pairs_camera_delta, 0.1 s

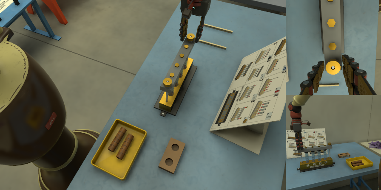R 189 -235 879, 7 51 86, -90 -34 28, 42. Camera 1668, -7 -51 -86

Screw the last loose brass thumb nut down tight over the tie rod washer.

position x=+0 y=+0 z=-1 rotation rx=-1.9 ry=-14.6 rz=-25.0
